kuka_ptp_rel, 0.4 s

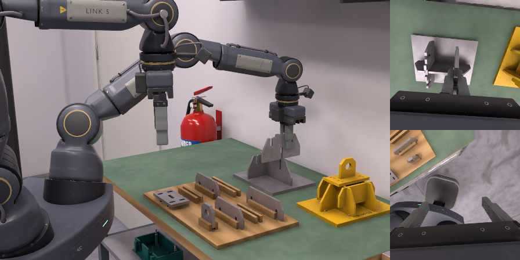R joints -36 13 -5 92 -16 86 14, 383 -100 307, 0 0 -100, 34 -94 0, 110. L joints 18 49 -16 45 -6 78 18, 578 486 121, 0 0 -100, 70 -72 0, 6. Torso joints 528. Base. Camera 704 -1080 575, -24 94 -25, 97 24 -2

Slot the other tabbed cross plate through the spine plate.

L: PTP_REL {A1 0.36, A2 0.49, A3 0.05, A4 0.53, A5 0.07, A6 -1.09, A7 -0.12}
L: GRIP(0.0)
